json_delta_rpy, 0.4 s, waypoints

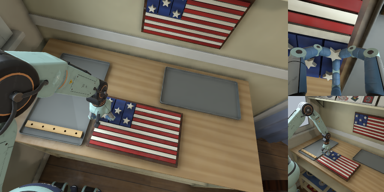R 431 -152 872, -3 -3 -100, 38 92 -4, 19, tips 0 -21 133, 14 8 132, -14 8 132. Base. Camera 160 -308 1647, 47 -3 -88, 14 -99 10

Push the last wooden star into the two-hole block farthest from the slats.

{"arm": {"position": {"x": 1.1, "y": -0.3, "z": -7.4}, "grip": 0.03, "thumb": {"thumb_x": 0.0, "thumb_y": 4.8, "thumb_z": -2.5}, "index": {"index_x": -0.1, "index_y": -4.0, "index_z": -1.1}, "middle": {"middle_x": 0.5, "middle_y": -2.4, "middle_z": -1.1}}, "base": {"forward": 0.1, "left": 0.1, "turn_left": 0.0}}
